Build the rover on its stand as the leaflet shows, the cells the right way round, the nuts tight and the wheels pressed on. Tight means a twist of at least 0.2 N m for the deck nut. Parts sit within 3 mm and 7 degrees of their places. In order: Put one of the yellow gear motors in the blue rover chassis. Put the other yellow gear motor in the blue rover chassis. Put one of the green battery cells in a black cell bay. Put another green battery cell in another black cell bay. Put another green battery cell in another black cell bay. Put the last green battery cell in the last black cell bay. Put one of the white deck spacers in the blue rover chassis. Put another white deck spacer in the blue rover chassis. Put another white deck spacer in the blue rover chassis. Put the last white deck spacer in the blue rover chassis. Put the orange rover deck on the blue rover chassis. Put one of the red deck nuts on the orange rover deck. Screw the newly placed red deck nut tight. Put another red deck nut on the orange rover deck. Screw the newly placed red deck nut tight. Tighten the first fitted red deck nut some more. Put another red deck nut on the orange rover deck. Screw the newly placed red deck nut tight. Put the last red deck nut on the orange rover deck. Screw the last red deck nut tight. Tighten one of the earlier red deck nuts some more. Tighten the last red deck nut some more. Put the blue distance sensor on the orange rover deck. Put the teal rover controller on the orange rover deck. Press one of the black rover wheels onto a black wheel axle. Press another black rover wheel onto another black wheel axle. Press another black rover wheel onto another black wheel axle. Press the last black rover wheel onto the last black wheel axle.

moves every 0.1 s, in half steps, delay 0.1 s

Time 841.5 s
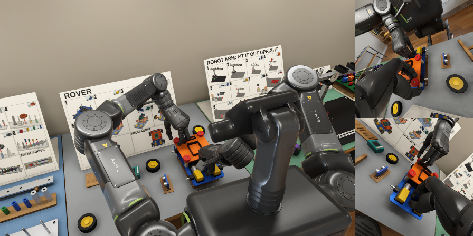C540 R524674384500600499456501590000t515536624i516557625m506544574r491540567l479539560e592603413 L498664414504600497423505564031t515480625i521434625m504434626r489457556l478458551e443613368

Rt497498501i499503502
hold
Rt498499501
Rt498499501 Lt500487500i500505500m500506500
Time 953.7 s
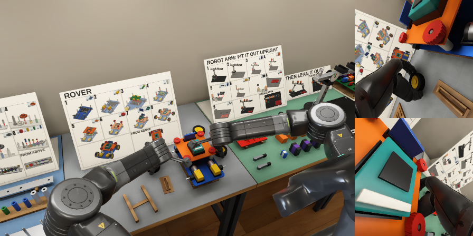C540 R542686421531595503488501599050t515513624i524578625m506578625r490540565l478539559e608619386 L476685402469595505487501401053t515490625i523422626m506422626r490460566l479461560e448612312

Rt502524496i499486498m500487497r500500497l501501498 Lt500491499i500504499m500505498r500500499l500500499
Rl501500498 Lt501481498i500507499m500509498r500500497l500500498
Rr500500497l500500498 Lt501474496i499510498m500512497l501500497
Ri499487498r500501497l500500498 Li499511498m500511497r500500497
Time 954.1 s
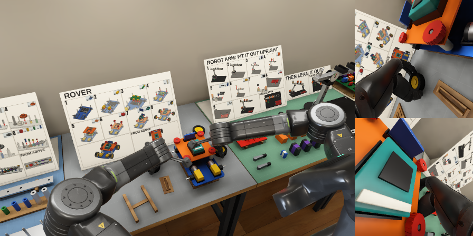C540 R542686421531595503487501599048t515514624i524577625m506577625r490540561l479540555e608619386 L476685402469595505487501401049t515488624i524424626m506424625r490460565l479461558e448612312

Lt501475496i499513498m500513497r500500497l501499497
Rr500501497l500501498 Lr500500497
R502494501e496492498 L499494497r500500497l500500498
R502488501 L499488497r500500497l500500498
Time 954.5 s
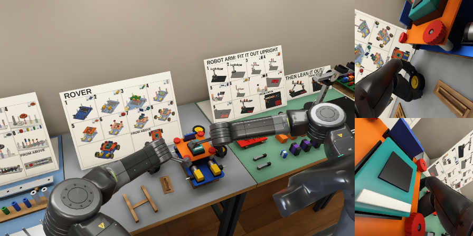C540 R542686421531595503488501599048t515514624i524577625m506577625r490541558l479540553e608619386 L476685402469595505487501401048t515487624i524424626m507424625r490460561l479460555e448612312

R504478502r500501499l500501499 L499478497
R504470500 L499470497t502475496r500499497l500499498
R506466501 L499468497
R506466501501500503500r500501499l500500499 L499468497499500497500
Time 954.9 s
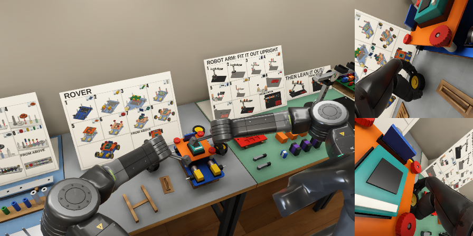C540 R542682421531595503487501599048t515514624i524577625m506577625r490542557l478542552e608617386 L476681402469595505487501401048t515488624i524425626m507424625r490460558l479460553e448610311

R509472504496500513500 L497472496500496487500r499499499l500499499
R511476505490500526500 L495474497501490474500
R514480507488500534500 L496480498502488468500e484506479
R513482506487498536500 L500484500501488465500r500499499l500499499
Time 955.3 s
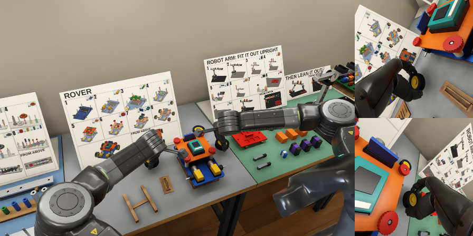C540 R543677422520598499487504599048t515514624i524577625m506577625r490542556l478541551e614616386 L475676401480598504491502400048t516488624i524425626m507424625r490459557l478459552e446610308

R512484508487498536500 L498484499501488465500
R512486508487498536500 L496486498502488463500
R511488510487498536500e561518494 L496486500502488463500
R511488510486498538500 L496488498501488465500
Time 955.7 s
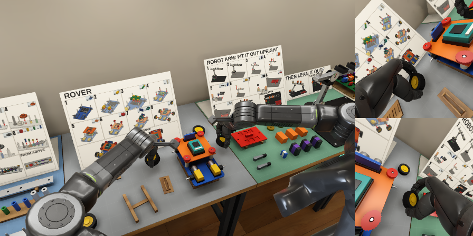C540 R544674424496599491484509598048t515514624i524577625m506577625r490542556l478541551e627619386 L475674402503600504500504400048t516488624i524425626m507424625r490458556l478458551e443612304

R509490509486500538500 L498488499501488465500
R510488507487500536500 L498488499501488465500
R510488507487498536500 L498488499501488465500e488520483
R512486508487498536500 L497488496501488465500
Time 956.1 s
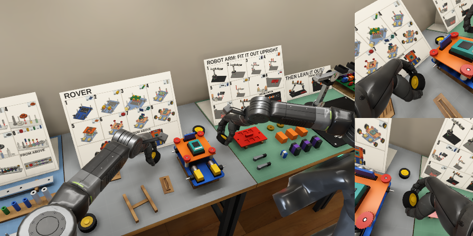C540 R545672425472594482481513597048t515514624i524577625m506577625r490542556l478541551e638623384 L476672402527596506509504401048t516488624i524425626m507424625r490458556l478458551e440617300

R512488508487498536500 L497488496503486466500
R510494507487498536500 L497490496502486463500
R505496507487498536500 L499492497501488465500
R502500505487500536500 L501494498501488465500
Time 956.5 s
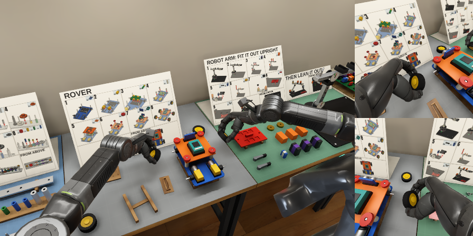C540 R546670427451583473476516596048t515514624i524577625m506577625r490542556l478541551e647629381 L476670402548587511519502402048t516488624i524425626m507424625r490458556l478458551e437621297

R497504501487500536500t503525496r500501500 L504500500501488465500
R495512497486498538500 L506502501502488463500
R492512498486498538500e513538491 L508508502501488465500
R490514502487498536500 L508512502503488466500
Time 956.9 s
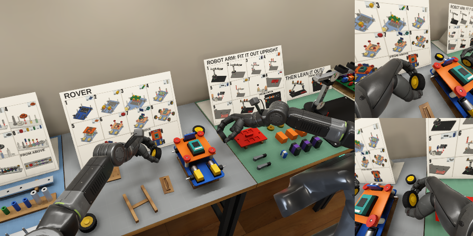C540 R545671427433566466470518594048t516514624i524577625m506577625r490543556l478541551e652636379 L477670402566573516526497404048t516488624i524425626m507424625r490458556l478458551e435627294

R490512502487500536500 L510514503501488465500
R491516500487500536500 L510514503502488463500e498536495
R490514497487500536500 L510512503502488463500t503475496r500499500
R490512497488498534500 L508512502503488466500
